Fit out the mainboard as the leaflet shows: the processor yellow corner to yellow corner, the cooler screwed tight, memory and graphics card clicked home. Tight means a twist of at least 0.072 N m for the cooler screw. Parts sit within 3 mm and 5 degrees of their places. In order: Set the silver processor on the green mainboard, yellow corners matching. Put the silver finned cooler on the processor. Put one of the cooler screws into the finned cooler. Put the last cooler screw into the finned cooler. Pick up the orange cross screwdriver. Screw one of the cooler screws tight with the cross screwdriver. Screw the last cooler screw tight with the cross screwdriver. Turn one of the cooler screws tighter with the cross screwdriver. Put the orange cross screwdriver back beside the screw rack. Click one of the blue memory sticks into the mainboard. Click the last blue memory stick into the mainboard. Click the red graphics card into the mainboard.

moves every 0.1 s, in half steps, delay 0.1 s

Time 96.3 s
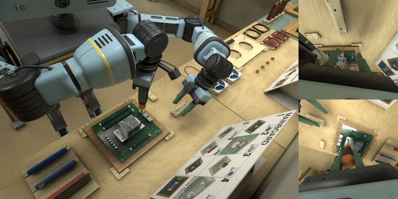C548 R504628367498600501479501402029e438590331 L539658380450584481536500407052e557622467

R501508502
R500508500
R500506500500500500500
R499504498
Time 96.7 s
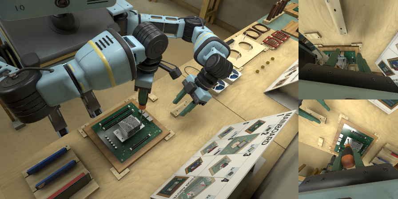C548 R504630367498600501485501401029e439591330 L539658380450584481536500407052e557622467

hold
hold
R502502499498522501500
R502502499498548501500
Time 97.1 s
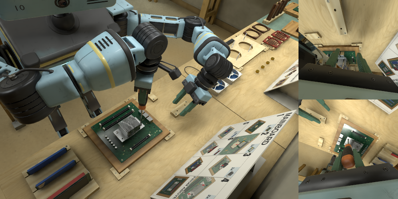C548 R504630367498600501485501401029e438592330 L538658380450584481536500407052e557623467

R500504500500574500500
R499504498500594500500e490482499
R500504500500604500500
R500504500498606501500
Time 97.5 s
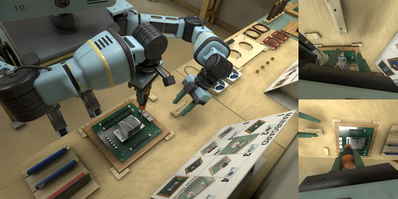C548 R504630367499600502439501421029e437589330 L538658380450584481536500407052e557623467

R501504502498606501500
R500504500500606500500e489476505
R500504500500606500500
R500504500500608500500
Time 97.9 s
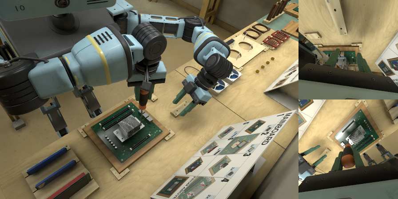C548 R504630367500600502401500487029e435585331 L538658380450584481536500407052e557623467

R500504500500606500500
R500504500500606500500e489472512
R500504500500606500500
R500504500497606499500
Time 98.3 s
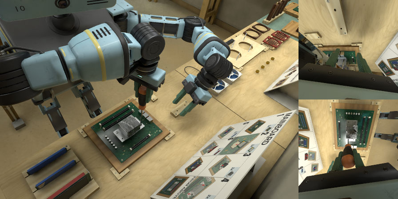C548 R504630367502600502421500561029e433580333 L538658380450584481536500407052e557623467

R502504499497606499500
R502504499500608500500e493470522
R501504497500608500500
R502504499497606499500
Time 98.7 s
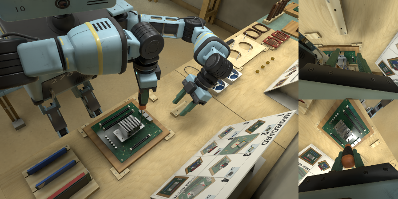C548 R503630367502600500487500599029e431574337 L538658380450584481536500407052e557623467

R502502499498604501500
R502504499498602501500e501486516
R502504499497600499500e504500502
R499504498497600499500e504506499
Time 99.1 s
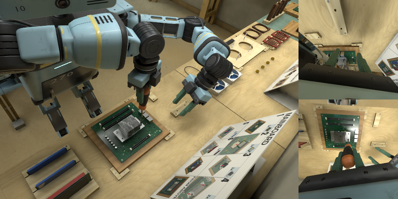C548 R503630367501600499560500580029e431569341 L538658380450584481536500407052e557623467

R501504497500604500500e503504501
R501504497500604500500e504506499
R502506499498588501500e509514492
R500504500497566499500e509522484
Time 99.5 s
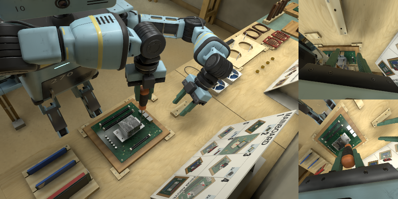C548 R503630367500600499599500517029e432570341 L538658380450584481536500407052e557623467

R500502500498538501500
R499496498e502514489
R497492499500500500500
R497488499e502510489
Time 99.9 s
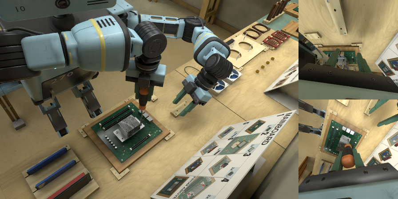C548 R503630368499600498599501485029e433574339 L539658380450584481536500407052e557623467

R500492500500482500500e504520485
R502496499500460500500
R502500499500432500500
R502500499500408500500
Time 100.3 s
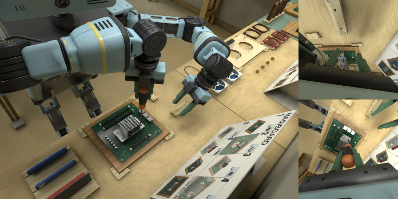C548 R503629367499600498600501499029e434577336 L539658380450584481536500407052e557623467

R500500500500398500500
R500500500500396500500
R500500500500394500500
R498500501500394500500e502512492
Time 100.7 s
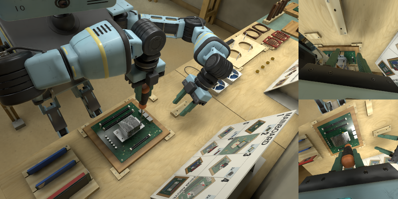C548 R503628367501600498576501565029e435582333 L539658380450584481536500407052e557623467

R500500500500396500500
R500498500500396500500
R500500500500394500500
R500500500500394500500
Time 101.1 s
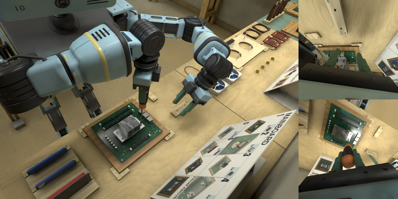C548 R503628367502600499508501600029e436586331 L538658380450584481536500407052e557623467

R500500500500394500500
R500500500500394500500e504516495
R498500501500394500500
R498500501500394500500
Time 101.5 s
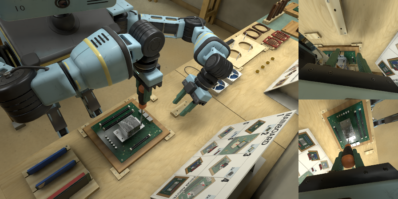C548 R504629367502600501435501576029e437590329 L539658380450584481536500407052e557623467

R500500500500394500500e506510501
R500500500501394502500e501496504
R501500502500394500500
R501500502500394500500e504500502
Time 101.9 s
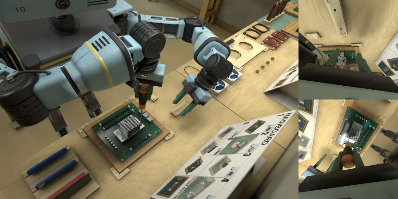C548 R503629367501600503400500507029e438592329 L539658380450584481536501407052e557623467

R500502500500394500500e501494504
R501498497500396500500
R499500498500396500500e501496504
R498496501500396500500e501488504
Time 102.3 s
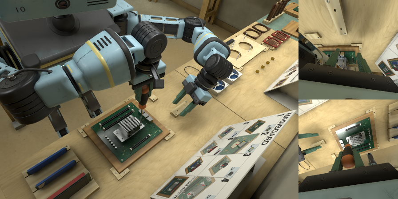C548 R504629367499600502424501435029e438592330 L538659380450584481536501407052e557623467

R500500500500412500500
R501500502500434500500
R500506500500462500500
R500506500500484500500
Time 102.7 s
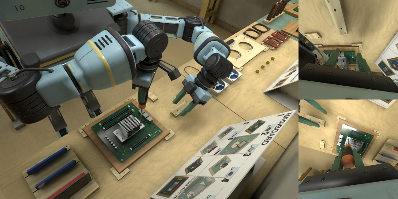C548 R503629367498600501478501402029e439592330 L538658380450584481536500407052e557623467

R500506500
R501506502
R503508501
R502506499
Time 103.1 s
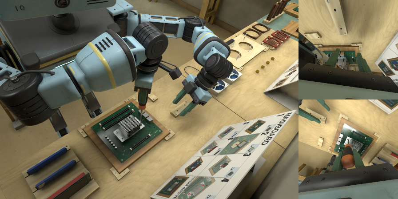C548 R504630367498600501485501401029e439593330 L538658380450584481536500407052e557623467

hold
hold
R500506500499522498500
R500506500499548498500
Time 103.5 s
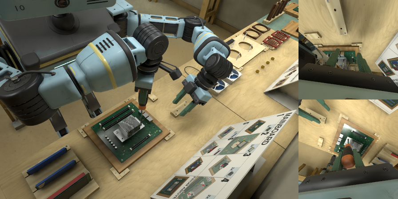C548 R504630367498600501484501401029e439593330 L538658380450584481536500407052e557623467

R502506499500574500500e493486500
R502506499500596500500
R500506500500606500500
R500506500500606500500
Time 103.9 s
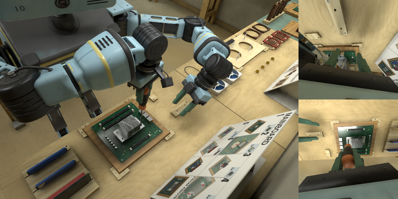C548 R504630367498600502432501427029e438591330 L538658380450584481536500407052e557623467

R500504500500608500500
R500504500500608500500e488476503
R500504500500608500500
R500504500500608500500
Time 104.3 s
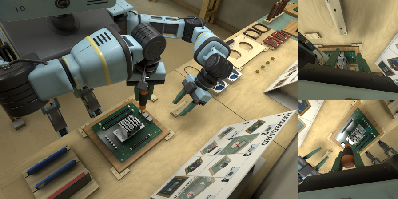C548 R504630367500600503400500496029e436587331 L538658380450584481536500407052e557623467

R500504500500608500500
R502504499500608500500e491472511
R502504499500606500500
R500504500500606500500
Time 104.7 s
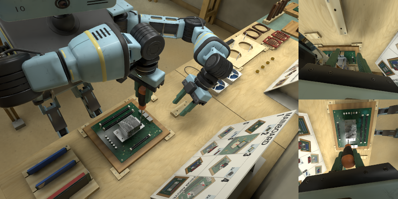C548 R504630367502600502427500568029e434581332 L538658380450584481536500407052e557623467

R500504500498606501500
R500504500498608501500
R500504500498608501500e494468523
R500504500500608500500
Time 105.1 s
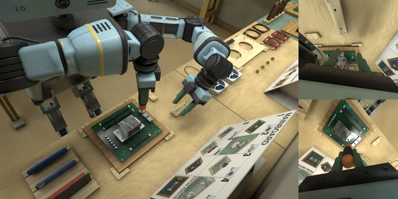C548 R503630367502600500496500600029e432576335 L538658380450584481536500407052e557623467

R500504500500608500500
R500504500498606501500
R500504500498606501500e501492512
R501504497500606500500e504506499
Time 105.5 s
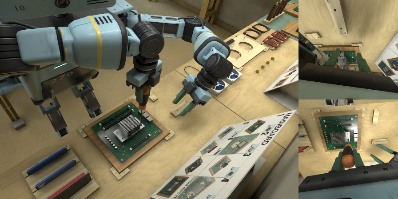C548 R503630367501600498568500573029e431570340 L538658380450584481536500407052e557623467

R499504496500606500500e505510497
R499504496500602500500e504506499
R501504497498586501500e505508497
R501502497498562501500e508514490
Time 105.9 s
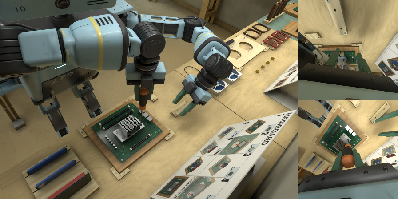C548 R503630367500600498600500506029e432571340 L538658380450584481536500407052e557623467

R501498497498532501500e508516490
R501494497
R501490497e504510495
R500488500499496498500
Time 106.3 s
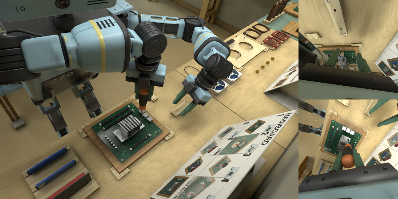C548 R503630367499600498599501486029e433574338 L539658380450584481536500407052e557623467

R500494500500478500500e504520485
R500498500500456500500
R500500500500428500500
R498498501500406500500
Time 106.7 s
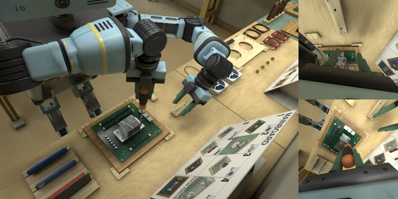C548 R503629367500600498600500509029e434577336 L539658380450584481536500407052e557623467

R498500501500396500500
R500500500500394500500
R500500500500396500500
R500500500500396500500e502512492
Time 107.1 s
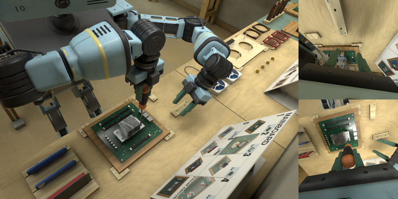C548 R503628367501600498566501575029e435582333 L539658380450584481536500407052e557623467

R500500500500394500500
R501498502500394500500
R501500502500394500500
R501500502500394500500
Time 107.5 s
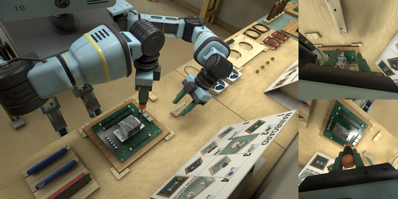C548 R503628367502600500494501600029e436586331 L538658380450584481536500407052e557623467

R500500500500394500500e505516497
R500500500500396500500
R500500500500396500500
R500500500500394500500
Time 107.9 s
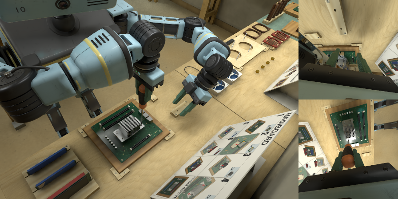C548 R504628367502600501425501566029e437590330 L538658380450584481536500407052e557623467

R500502500500394500500e506512498
R500500500500394500500e501494502
R500500500500394500500
R498500501500394500500e501494504
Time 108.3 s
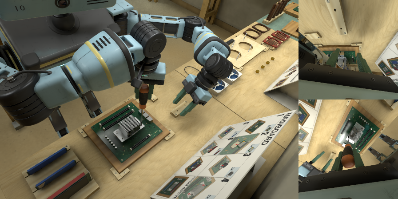C548 R504628367501600502400501494029e438592329 L539658380450584481536500407052e557623467

R500502500500396500500e499492506
R500498500500394500500
R498498501500394500500e501494504
R500500500500398500500
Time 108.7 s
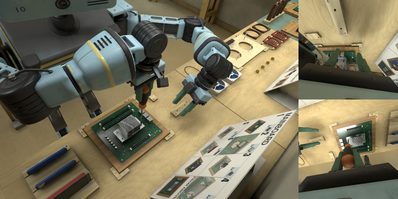C548 R504629367499600502434501425029e438592330 L538658380450584481536500407052e557623467

R500498500500416500500e502498503
R498500501500438500500
R498502501498466501500
R500506500
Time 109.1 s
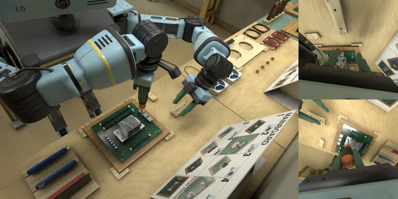C548 R503629368498600501483501401029e438591330 L539658380450584481536500407052e557623467

R501508502
R500508500
R500508500
R497506499
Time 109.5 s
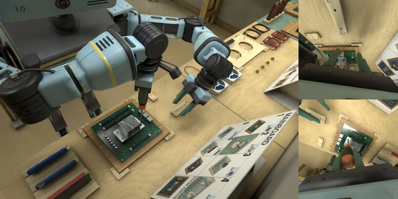C548 R504630368498600501485500401029e439592331 L539658380450584481536500407052e557623467

hold
R500504500
R500504500501500502500
hold
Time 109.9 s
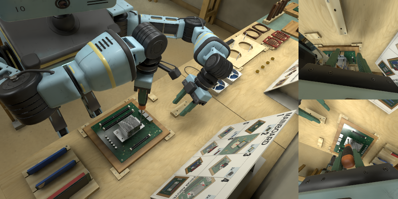C548 R503630368498600501485500401029e439593330 L538658380450584481536500407052e557623467

R500504500500502500500
R500504500501520502500
R502504499501540502500
R502504499500566500500
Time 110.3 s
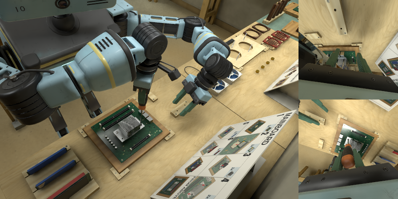C548 R503630368498600501475501403029e439593330 L538658380450584481536500407052e557623467

R500504500500584500500
R500504500500594500500
R502504499500596500500e490480499
R502504499500596500500
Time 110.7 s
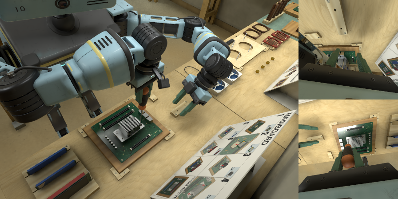C548 R504630367499600502424501435029e438591330 L538658380450584481536500407052e557623467

R502504499500594500500
R502504499500594500500
R500504500500596500500
R500506500499596498500e490476507
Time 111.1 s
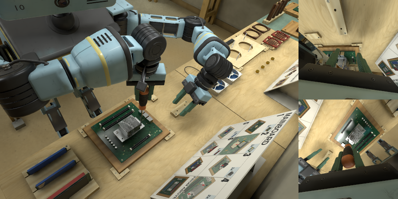C548 R504630367500600503400500499029e436587330 L538658380450584481536500407052e557622467

R500506500499594498500
R502506499498594501500
R502506499498594501500
R502506499500594500500e492474513
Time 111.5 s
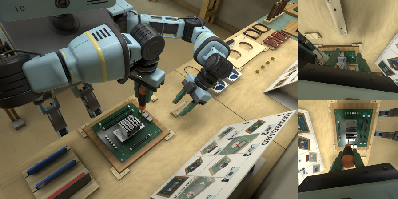C548 R504630367502600502423500563029e434582332 L538658380450584481536500407052e557623467

R500506500500594500500
R500506500498594501500
R500506500498592501500
R500506500498576501500e499494506
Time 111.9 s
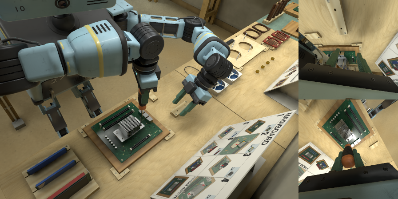C548 R503630367502600501481500598029e432577335 L538658380450584481536500407052e557623467

R499506498498556501500
R499506498498530501500
hold
hold
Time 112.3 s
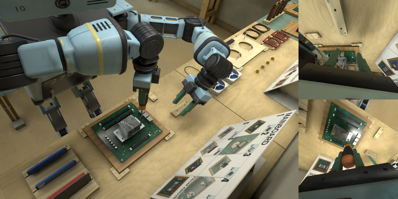C548 R503630367503600500515500599029e432575336 L538658380450584481536500407052e557623467

hold
R499506498498538501500e503504498
R499504498498578501500e504506499
R501504497498592501500
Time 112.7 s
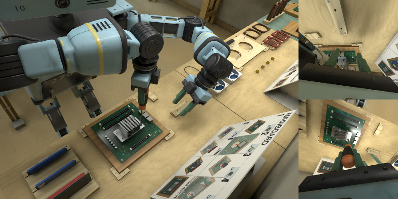C548 R503630367503600499533500594029e432575335 L538658380450584481536500407052e557623467

R502504499499594503500e503500505
R500504500498596501500
R499504498498588501500e504506499
R499506498500556500500
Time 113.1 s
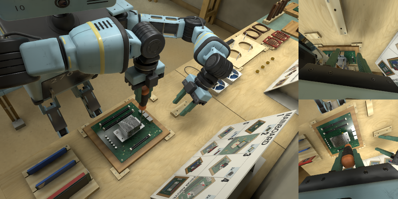C548 R503630367501600498586500551029e433575337 L538658380450584481536500407052e557622467

hold
R500504500498504501500
hold
R500506500498504501500
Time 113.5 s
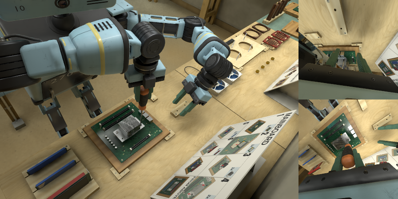C548 R503630367501600498593500536029e433576336 L538658380450584481536500407052e557623467

R501506497500528500500
R501506497500554500500
R502506499498568501500e505502504
R502506499498570501500e506508498
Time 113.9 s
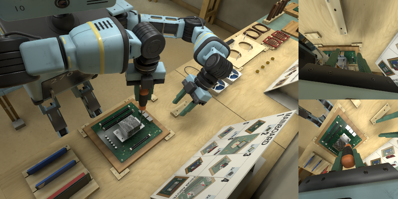C548 R503630367500600498599500510029e433575337 L538658380450584481536500407052e557623467

R501506497498570501500
R499508498500566500500
R500508500498542501500
R500508500498516501500
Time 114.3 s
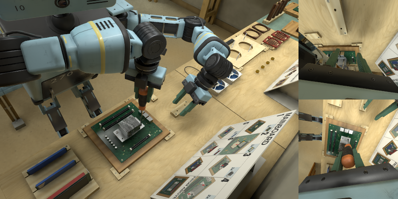C548 R503630367499600499593500463029e433574338 L538658380450584481536500407052e557623467

hold
hold
R499508498500524500500
R500508500500548500500
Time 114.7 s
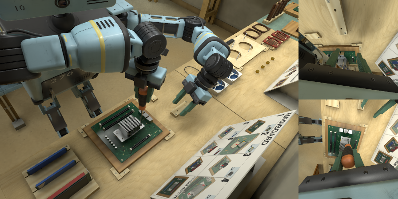C548 R503630367499600498591500458029e433574338 L538658380450584481536500407052e557623467

R500508500498558501500
R500508500499556503500
R501508497501536502500
hold
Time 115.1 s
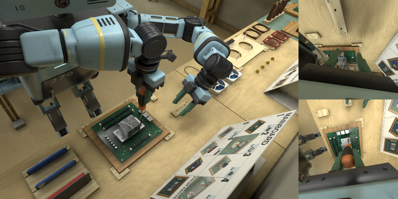C548 R503631367498600499568501426029e432571340 L538658380450584481536500407052e557623467

hold
R500508500498500501500
hold
R499506498
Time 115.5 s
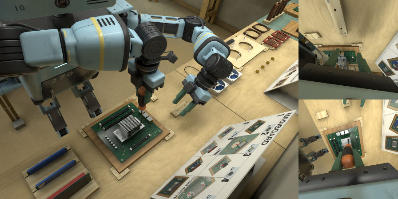C548 R503631367498600499566501425029e432571340 L538658380450584481536500407052e557623467

R499500498
R499494498500498500500
R500490500
R500488500498496501500
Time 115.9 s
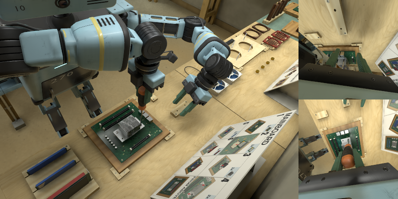C548 R503630367498600499566501425029e432571340 L539658380450584481536500407052e557623467

R500492500498478501500
R500496500500454500500
R500500500500426500500
R500500500500406500500
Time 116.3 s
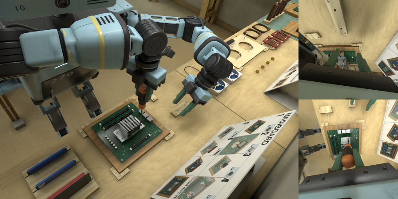C548 R503629367498600498582501443029e432572340 L539658380450584481536500407052e557623467

R501500502500398500500
R500500500500396500500
R500500500500396500500
R500500500500394500500
